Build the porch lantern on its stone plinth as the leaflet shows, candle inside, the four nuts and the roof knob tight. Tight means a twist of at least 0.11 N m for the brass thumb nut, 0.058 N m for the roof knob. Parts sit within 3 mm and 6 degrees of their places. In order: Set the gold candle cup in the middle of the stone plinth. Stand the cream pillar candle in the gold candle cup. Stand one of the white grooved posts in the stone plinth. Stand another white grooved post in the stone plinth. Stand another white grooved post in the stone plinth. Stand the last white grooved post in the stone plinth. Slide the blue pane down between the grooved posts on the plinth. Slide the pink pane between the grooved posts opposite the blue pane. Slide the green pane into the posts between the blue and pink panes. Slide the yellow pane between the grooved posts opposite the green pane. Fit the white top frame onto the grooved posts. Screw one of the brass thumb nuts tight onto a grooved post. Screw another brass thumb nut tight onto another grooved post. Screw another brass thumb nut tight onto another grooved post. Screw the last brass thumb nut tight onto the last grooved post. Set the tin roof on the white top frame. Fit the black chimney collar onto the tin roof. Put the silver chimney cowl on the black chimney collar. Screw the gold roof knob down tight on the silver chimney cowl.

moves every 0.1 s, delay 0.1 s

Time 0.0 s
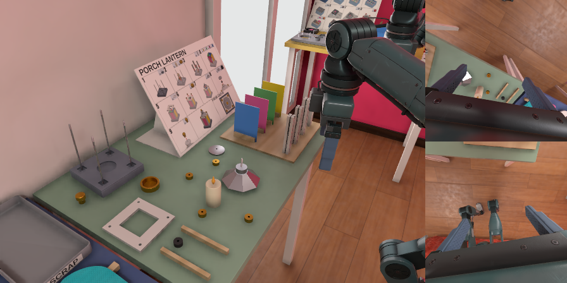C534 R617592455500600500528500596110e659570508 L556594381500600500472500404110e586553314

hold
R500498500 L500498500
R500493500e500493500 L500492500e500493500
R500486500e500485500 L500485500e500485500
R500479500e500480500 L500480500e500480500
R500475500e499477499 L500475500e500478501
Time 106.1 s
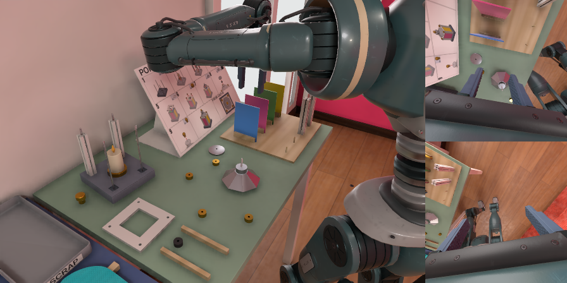C534 R646560476500600500599500515110e711538459 L530601469500600499583500444051e477553416

L537502524500499500503
L535502522500499499500
L532502519501499499496
L528502515
L525502513
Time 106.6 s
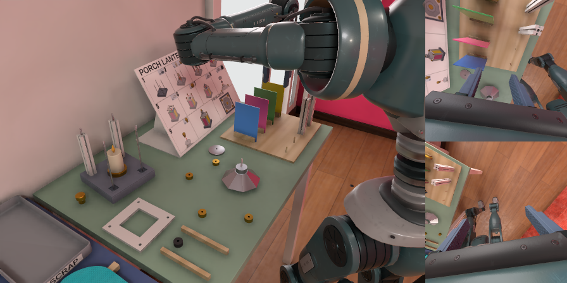C534 R646560476500600500599500515110e711538459 L550602482500600500584500445051e492557436

L523503510
L523505508500500500500
L521507507
L519509507
L518510507
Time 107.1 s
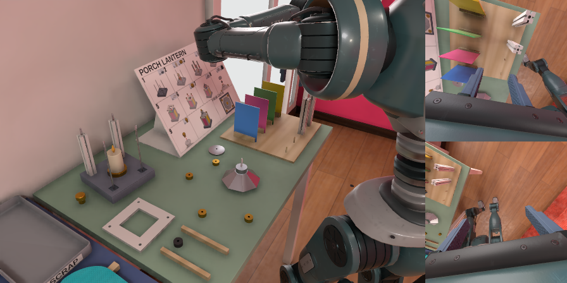C534 R646560476500600500599500515110e711538459 L563605487500600500584500446050e502559445

L518511506
L517513505
L516514504
L515514503
L513513502
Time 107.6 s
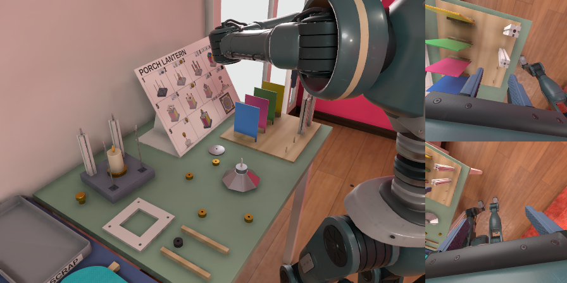C534 R646560476500600500599500515110e711538459 L573611491500600500584500446050e511562449

L510511502
L507507501
L503504500
L501501500
hold
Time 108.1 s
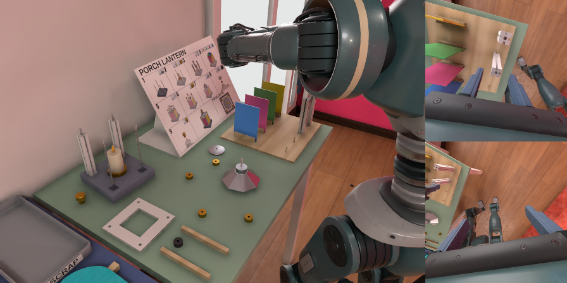C534 R646560476500600500599500515110e711538459 L578616491500600500584500446050e515565451

hold
L500503500
L500506500
L500509500
L500510500
L500510500
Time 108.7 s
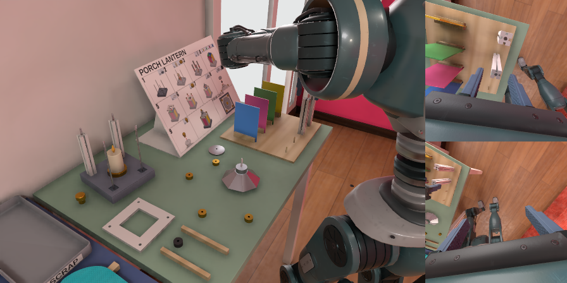C534 R646560476500600500599500515110e711538459 L578619491500600500584500446050e515566451

L499510500
L500509500
L500509500500500500497
L500508500
L500507500500500500496
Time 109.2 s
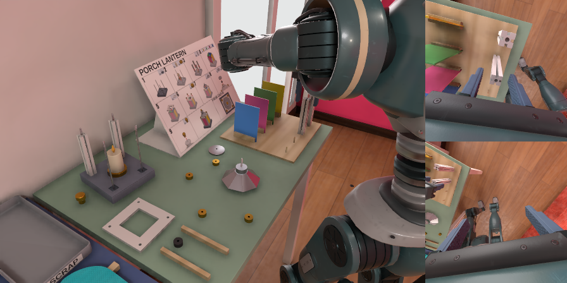C534 R646560476500600500599500515110e711538459 L578624491500600500584500445047e515568450

L500507500
L499506500500500500495
L500505500
L500505500
L500504500
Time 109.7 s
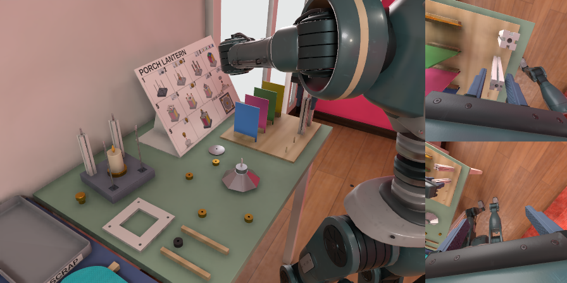C534 R646560476500600500599500515110e711538459 L578628492500600500584500446038e516569449

L500503500
hold
L500500500500500500503
hold
L500500500500500500497
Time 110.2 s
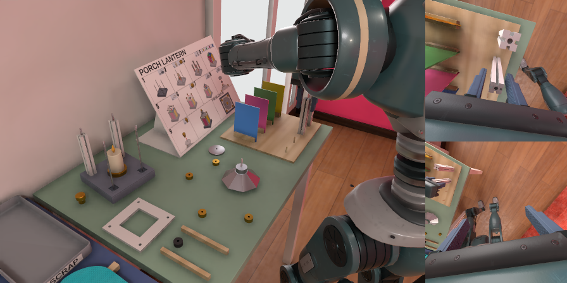C534 R646560476500600500599500515110e711538459 L578629491500600500584500445039e516570449

hold
hold
hold
L500500500500500500473
hold
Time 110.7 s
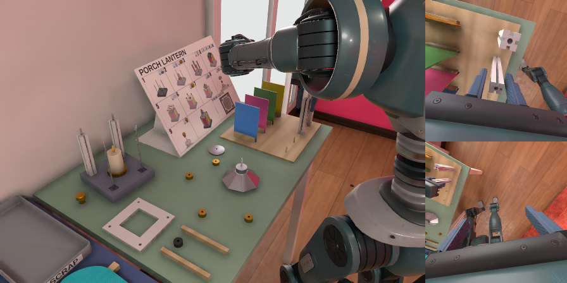C534 R646560476500600500599500515110e711538459 L578629491500600500584500445036e516570449

hold
hold
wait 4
L500499500
L500498500
L500496500
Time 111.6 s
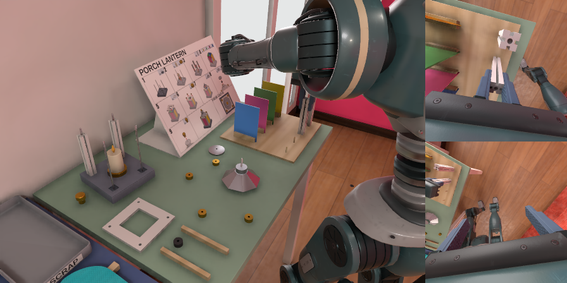C534 R646560476500600500599500515110e711538459 L578629491500600500584500445019e516570449

L500494500
L500494500
L500494499
L501493499
L501492500
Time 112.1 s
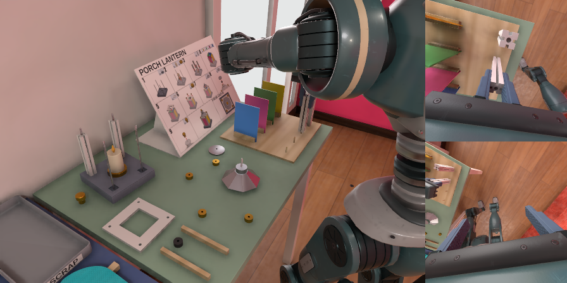C534 R646560476500600500599500515110e711538459 L578626491500600500584500445019e515569450

L501492500
L500490500
L499487500
L498483499
L496476496
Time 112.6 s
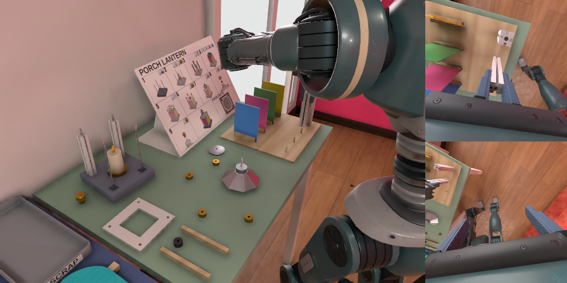C534 R646560476500600500599500515110e711538459 L578621491500600500584500446019e515566450

L493470493
L491466490
L490467488
L488473487
L486480487
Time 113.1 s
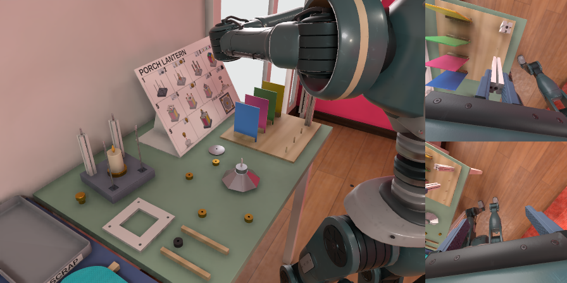C534 R645560476500600500599500515110e711538459 L574604487500600500584500445019e509559449

L482482486
L478482485500501500500e477484488
L473483483e472478483
L470484481499501500500e472484479
L467484480499502500500
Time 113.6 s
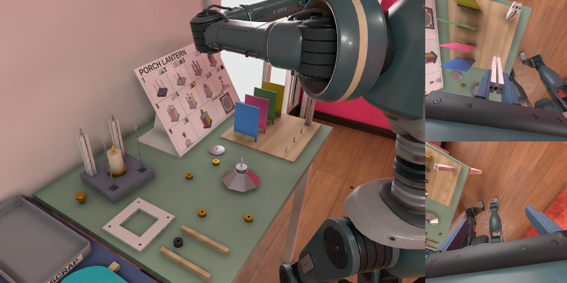C534 R646561476500600500599500515110e711539459 L563594479500600501583500445019e498552443

L465486479
L461486478500502500500
L459487477499503500500
L457489477499502501500
L456490477500502501500
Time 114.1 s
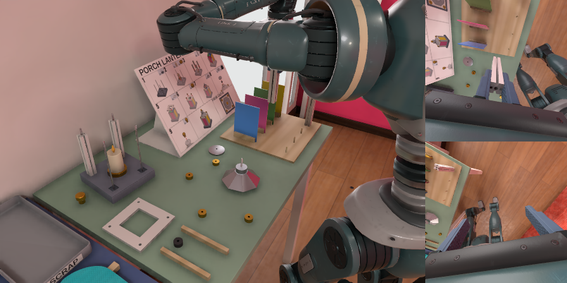C534 R646560476500600500599500515110e711539459 L542586466501600500581499441019e481548425

L456490477500502500500
L456491477499502500500
L456492478
L457493478499501501500
L458494478500502501500
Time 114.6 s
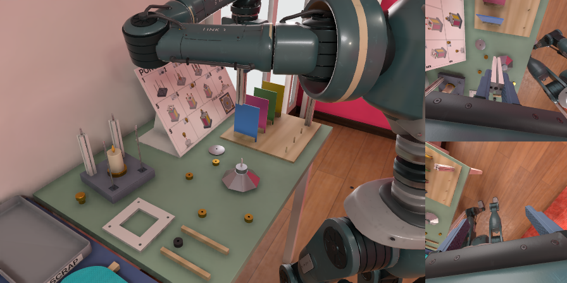C534 R645560476500600500599500515110e711539459 L518580454500600500579500439019e471545398

L458495478
L461496478
L464497478
L465498478
L464499477
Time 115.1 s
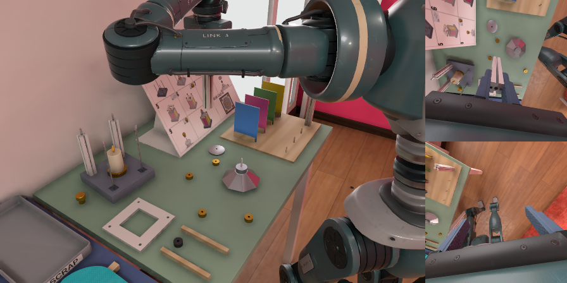C534 R645560476500600500599500515110e711539459 L495578441500600500578500437019e470541373

L462500476
L461500475
L462500474
L461500473
L462499473
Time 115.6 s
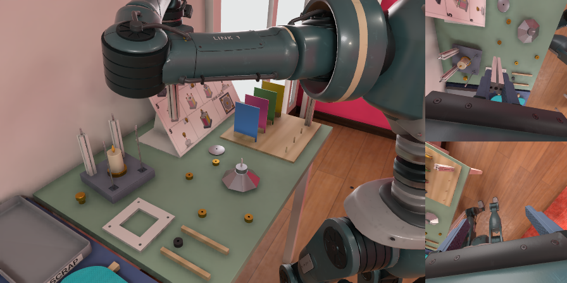C534 R646560476500600500599500515110e711539459 L474578428500600500578500437019e476538354

L463499474e509500482
L465499477
L466499480
L470500483
L473500487
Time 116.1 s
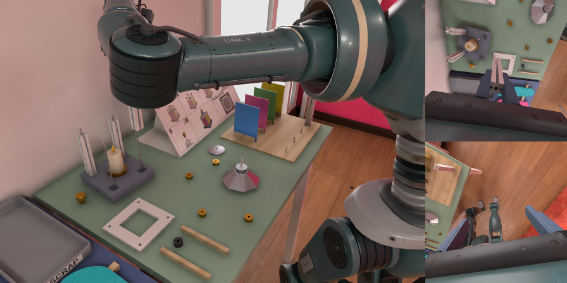C534 R645560476500600500599500515110e711539459 L454577414500600500578500437019e480537345

L477499493
L480499499
L482501504
L483503507
L484505508
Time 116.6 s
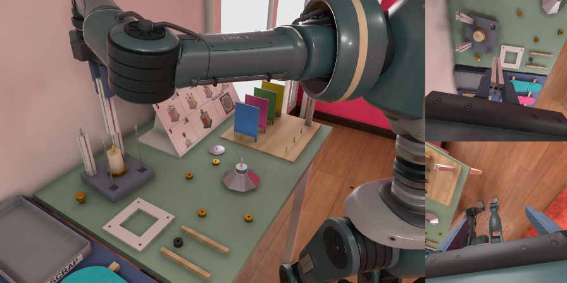C534 R646560476500600500599500515110e711539459 L441577411500600500578500437019e479536347

L484507507
L488508505
L492507503
L496506502
L499505501
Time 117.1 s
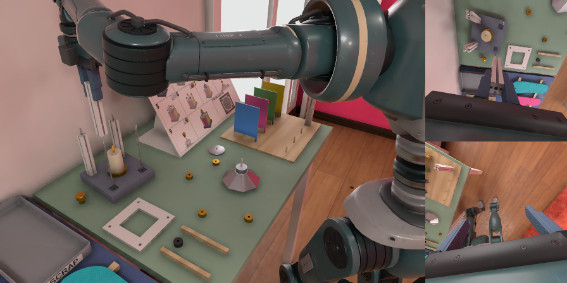C534 R645560476500600500599500515110e711539459 L434581414500600500578500437019e476537353

L501505500
L501504500
L500504500
L500503501
hold
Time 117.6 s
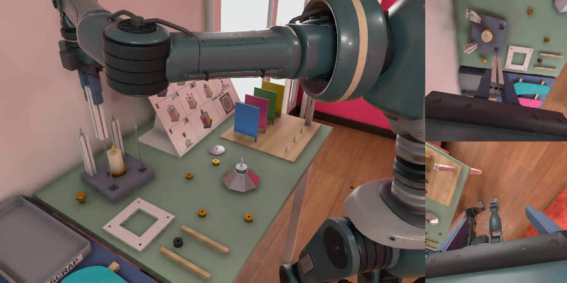C534 R646560476500600500599500515110e711539459 L434584415500600500578500437019e476537353

L500500500
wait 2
L500500500
L500501500
L500502500
L500502500
L500502500
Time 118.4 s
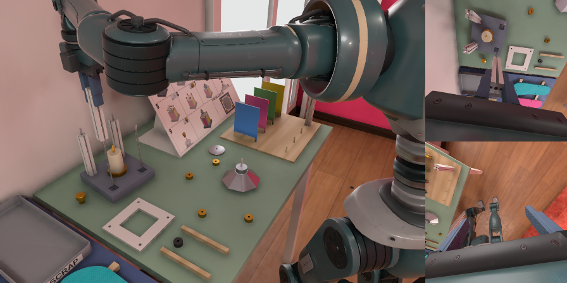C534 R646560476500600500599500515110e711539459 L434585415500600500578500437019e476537353

L500502500
L501502500
L501502500
L500503500
L500503500
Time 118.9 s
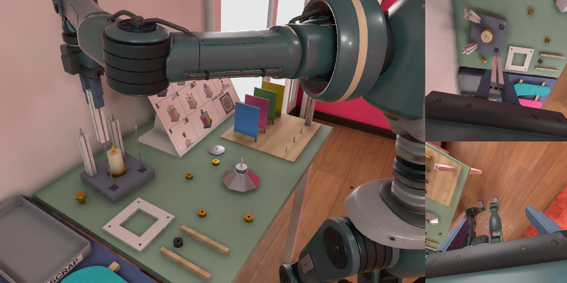C534 R646560476500600500599500515110e711539459 L434586415500600500578500437019e476537353

L500502500
L500501500
L500502501
L500502501e499504501
L500502500
